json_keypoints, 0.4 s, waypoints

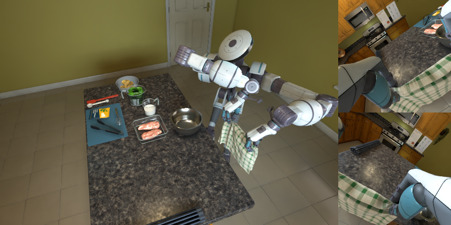R 590 124 225, 1 -1 -100, 68 -73 2, 0, tips 19 41 154, 30 61 154, 8 63 155. L 754 288 225, 1 -2 -100, -68 73 -2, 0, tips 20 -42 153, 29 -60 154, 8 -62 154. Camera 1636 254 1156, -67 -36 -65, -45 89 -3
{"right": {"points": [588.0, 125.6, 345.1, 582.7, 131.3, 224.9, 596.7, 116.5, 225.3], "thumb": [19.5, 41.1, 153.7], "index": [29.9, 61.0, 154.4], "middle": [8.4, 62.7, 154.6]}, "left": {"points": [752.1, 289.9, 344.7, 747.1, 295.3, 224.5, 760.7, 280.7, 224.9], "thumb": [19.9, -42.1, 153.3], "index": [29.4, -60.4, 154.2], "middle": [7.8, -62.4, 154.2]}}

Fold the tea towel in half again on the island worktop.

{"right": {"points": [586.9, 126.4, 298.1, 581.8, 132.0, 178.0, 595.5, 117.4, 178.4], "thumb": [26.5, 82.3, 135.7], "index": [27.5, 36.5, 141.8], "middle": [7.3, 49.0, 147.1]}, "left": {"points": [751.8, 291.1, 298.8, 746.8, 296.5, 178.6, 760.4, 281.9, 179.1], "thumb": [26.1, -81.2, 136.2], "index": [28.3, -36.4, 142.2], "middle": [7.2, -50.2, 147.7]}}
